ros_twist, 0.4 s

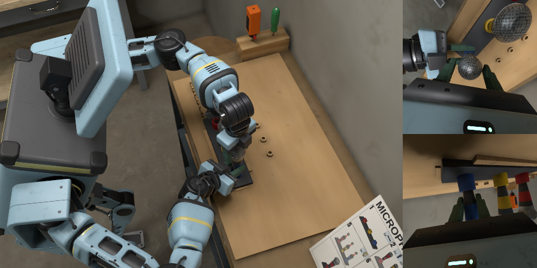R 539 -53 77, 68 57 -46, -65 76 -2, 27. L 539 -51 160, 0 0 -100, 80 60 0, 61. Base. Camera 430 -739 1291, 1 56 -83, 99 -11 -6

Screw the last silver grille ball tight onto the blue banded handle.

right_twist: {linear: {x: -0.001, y: 0.000, z: 0.000}, angular: {x: 0.00, y: 0.00, z: 0.00}}
right_gripper: {position: 0.000}
left_twist: {linear: {x: 0.001, y: 0.000, z: 0.000}, angular: {x: 0.00, y: -0.01, z: 0.08}}
left_gripper: {position: 0.061}
cmd_vel: {linear: {x: 0.000, y: 0.000}, angular: {z: 0.000}}
